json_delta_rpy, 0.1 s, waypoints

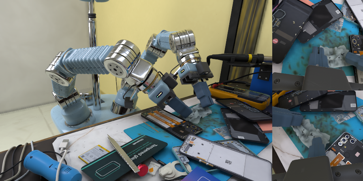R 723 -62 791, 42 65 -64, 84 -55 -1, 0. L 726 27 797, 68 -15 -72, -11 -99 11, 2. Camera 1040 -453 1031, -76 54 -35, 57 82 2

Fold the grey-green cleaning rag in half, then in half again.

{"right": {"position": {"x": 14.3, "y": 4.4, "z": 0.7}, "rotation": {"roll": -0.5, "pitch": 0.1, "yaw": 0.4}}, "left": {"position": {"x": -0.2, "y": -0.1, "z": 0.3}, "grip": 0.00}}
